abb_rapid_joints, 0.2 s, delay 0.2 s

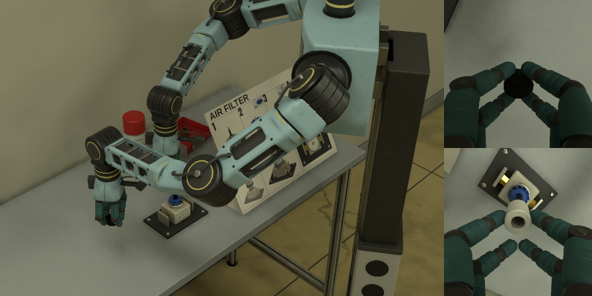R joints 72 12 -104 78 75 -69 -24, 450 -6 972, 0 0 -100, -8 100 0, 21, tips 19 -19 131, 19 19 131, -19 8 127, -19 -8 127. L joints 45 23 -53 66 -133 86 124, 541 185 965, 0 0 -100, -5 100 0, 5, tips 19 11 131, 19 -10 131, -19 -10 130, -19 11 131. Torso joints 911. Base. Camera 48 1472 2161, 14 -80 -59, -98 -18 1
T_ROB_R: MoveAbsJ [71.9,11.6,-104.3,77.7,75.3,-69.1,-23.6], vmax, fine, tool0;
T_ROB_R: g_MoveTo 21.2;
T_ROB_R: Set_thumb [18.5,-18.7,130.7];
T_ROB_R: Set_index [18.6,18.8,130.8];
T_ROB_R: Set_middle [-18.6,8.2,127.3];
T_ROB_R: Set_ring [-18.6,-8.4,127.3];
T_ROB_L: MoveAbsJ [45.3,22.6,-52.7,65.8,-133.4,85.9,123.9], vmax, fine, tool0;
T_ROB_L: g_MoveTo 5.0;
T_ROB_L: Set_thumb [19.0,10.9,130.6];
T_ROB_L: Set_index [18.6,-10.3,130.9];
T_ROB_L: Set_middle [-18.6,-10.2,130.2];
T_ROB_L: Set_ring [-18.6,11.0,130.6];
Set_torso [911.4];
Set_base [0.0,0.0,0.0];

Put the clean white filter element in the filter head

T_ROB_R: MoveAbsJ [70.3,9.8,-106.6,73.8,75.3,-66.0,-24.7], vmax, fine, tool0;
T_ROB_R: g_MoveTo 6.1;
T_ROB_R: Set_thumb [18.5,-11.5,128.7];
T_ROB_R: Set_index [17.6,6.8,126.8];
T_ROB_R: Set_middle [-18.6,8.3,127.2];
T_ROB_R: Set_ring [-18.6,-8.5,127.3];
T_ROB_L: MoveAbsJ [45.3,22.7,-52.7,65.9,-133.4,86.1,123.9], vmax, fine, tool0;
T_ROB_L: g_MoveTo 0.0;
T_ROB_L: Set_thumb [18.0,6.0,128.7];
T_ROB_L: Set_index [21.6,-1.3,127.0];
T_ROB_L: Set_middle [-15.6,-3.2,127.2];
T_ROB_L: Set_ring [-15.6,2.6,127.7];
